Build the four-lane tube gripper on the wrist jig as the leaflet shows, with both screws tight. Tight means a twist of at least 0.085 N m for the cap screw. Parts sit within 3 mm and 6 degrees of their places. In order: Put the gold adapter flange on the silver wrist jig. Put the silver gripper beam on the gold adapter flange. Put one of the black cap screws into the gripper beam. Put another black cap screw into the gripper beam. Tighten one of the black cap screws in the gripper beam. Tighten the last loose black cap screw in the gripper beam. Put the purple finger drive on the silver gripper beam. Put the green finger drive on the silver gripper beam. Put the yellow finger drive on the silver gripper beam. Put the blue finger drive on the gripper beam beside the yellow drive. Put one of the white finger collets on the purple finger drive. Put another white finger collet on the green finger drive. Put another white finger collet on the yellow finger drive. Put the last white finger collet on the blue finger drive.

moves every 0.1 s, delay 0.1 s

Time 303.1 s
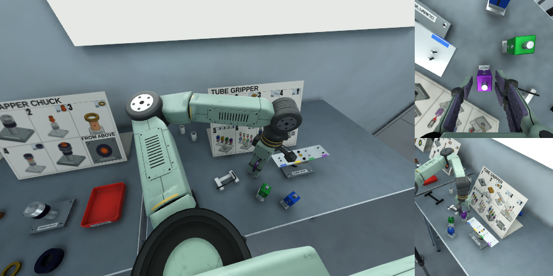C548 R551617321500600500433500426046e462560327 E488548

R500504500
hold
hold
R500500500500500500460
R500500500500500500460
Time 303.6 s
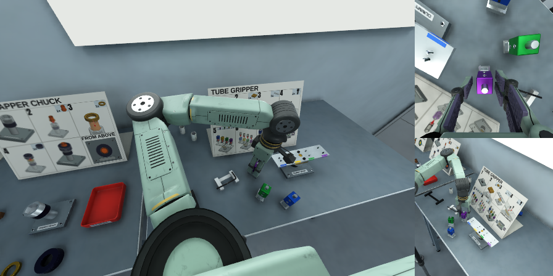C548 R552619321500600500433500426046e462561327 E488548

R500500500500500500460
R500500500500500500464
hold
hold
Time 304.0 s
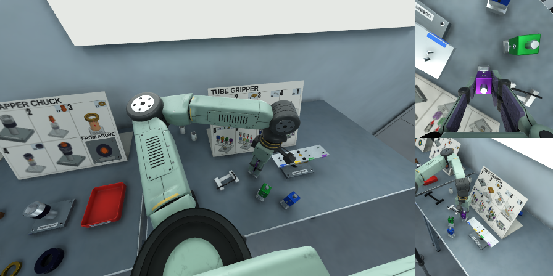C548 R552619321500600500433500426028e462561327 E488548

hold
hold
R500491500
R500481500500501500500
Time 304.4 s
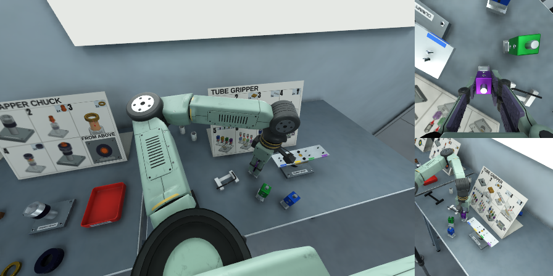C548 R552619321500600500433500426027e462561327 E488548

R500470500500502500500
R502463501500504500500
R505458502500506500500
R510459503500509500500
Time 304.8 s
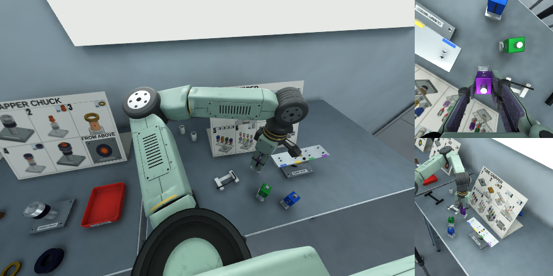C548 R552605321500600500430500429027e463554326 E488548

R519468504500511500500
R528480506500511500500
R536489509500511500500
R540494510500510500500
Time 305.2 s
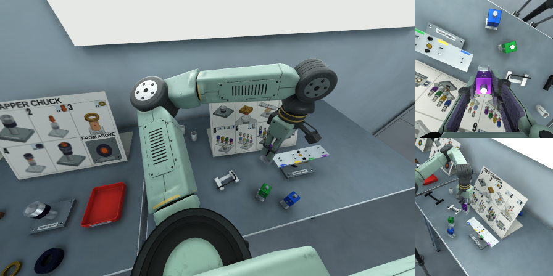C548 R559594323500600500421500439027e471550329 E488548

R541497510501509500500
R541499510501508499500
R540501510500508499500
R540501511500508499500
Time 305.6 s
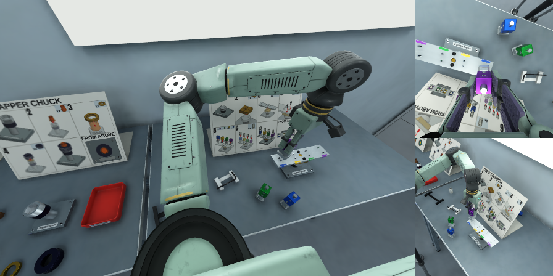C548 R578592328500600500413500451027e492549333 E488548

R541501510501508499500
R540500510501507499500
R539500509501507499500
R541500510501508499500
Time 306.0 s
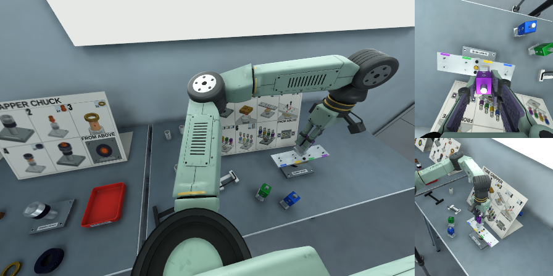C548 R595592333500600499408500461027e509550333 E488548

R541501510501508500500
R539501509500507500500
R535503508500505499500
R529505507501504499500
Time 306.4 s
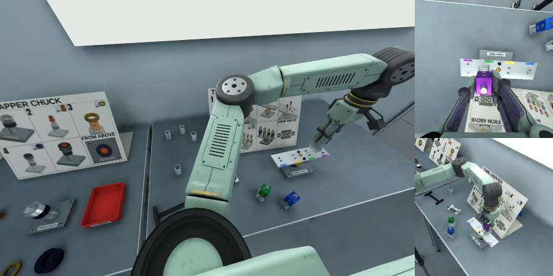C548 R610592336499600499404499471027e523551331 E488548

R521506506
R514505504501501499500
R507503502
hold
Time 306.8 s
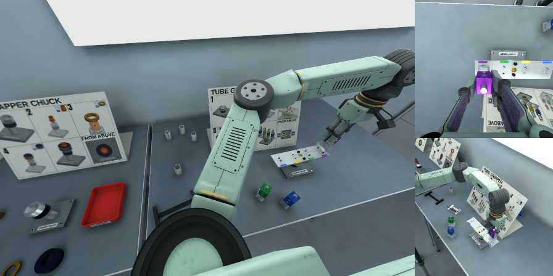C548 R620595339500600500403500475027e532552328 E488548

hold
hold
R499500500
R498502499
R498503499
